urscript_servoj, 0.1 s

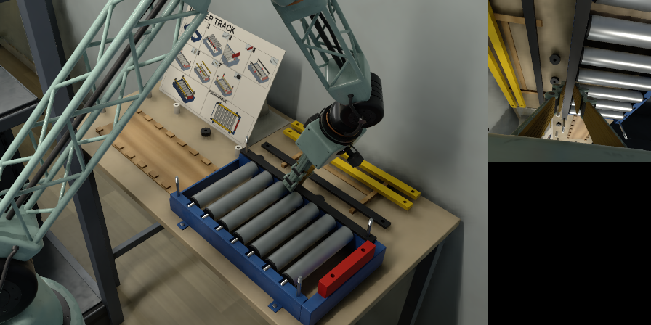R joints 16 38 110 35 46 46, 723 -61 91, -1 43 -90, -100 0 1, 21. Torso joints 55. Camera -42 -694 990, 52 55 -65, 73 -68 0
servoj([0.2870, 0.6581, 1.9154, 0.6033, 0.8035, 0.8088])
rq_move(225)
set_torso([0.055])

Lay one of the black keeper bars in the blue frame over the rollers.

servoj([0.2869, 0.6599, 1.9178, 0.6067, 0.7981, 0.8048])
rq_move(239)
